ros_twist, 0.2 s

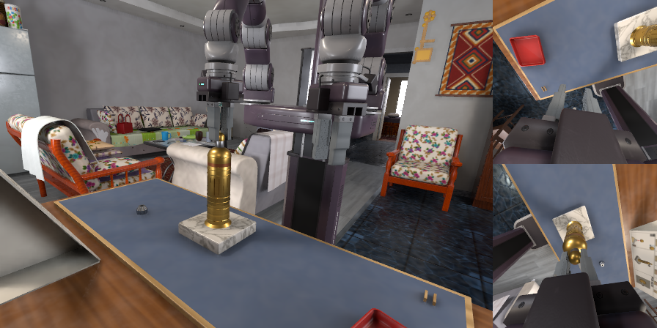R 468 13 263, 0 0 -100, 98 -20 0, 23. L 449 262 254, 0 0 -100, -51 -86 0, 35. Base. Camera 894 413 344, -78 -58 -25, -61 79 5

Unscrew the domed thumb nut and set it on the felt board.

right_twist: {linear: {x: 0.000, y: 0.000, z: 0.000}, angular: {x: 0.04, y: 0.00, z: 2.01}}
right_gripper: {position: 0.013}
left_twist: {linear: {x: 0.000, y: 0.000, z: 0.000}, angular: {x: 0.00, y: 0.00, z: 0.00}}
left_gripper: {position: 0.035}
cmd_vel: {linear: {x: 0.000, y: 0.000}, angular: {z: 0.00}}
